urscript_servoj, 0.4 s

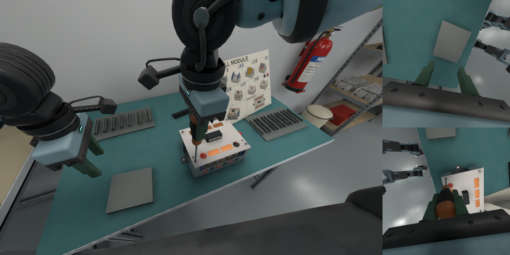R joints 170 17 -122 112 -42 66 146, 385 -57 251, 1 2 -100, 98 22 1, 29. L joints 122 50 -79 128 105 -100 3, 371 195 192, -1 0 -100, -98 -21 1, 52. Torso joints 420. Base. Head -9 47. Camera 185 -12 477, 67 -10 -73, -15 -99 0
servoj([2.9633, 0.3025, -2.1312, 1.9594, -0.7367, 1.1456, 2.5564]) # right
rq_move(188) # right
servoj([2.1361, 0.8654, -1.3702, 2.2406, 1.8304, -1.7530, 0.0457]) # left
rq_move(134) # left
set_torso([0.420])
set_base([0.000, 0.000, 0.0000])
set_head([-0.1514, 0.8206])

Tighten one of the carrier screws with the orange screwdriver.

servoj([2.8074, 0.3889, -1.9413, 1.9525, -0.8757, 1.2866, 2.3655]) # right
rq_move(255) # right
servoj([2.1359, 0.8635, -1.3707, 2.2385, 1.8299, -1.7533, 0.0455]) # left
set_base([0.000, 0.000, 0.0002])
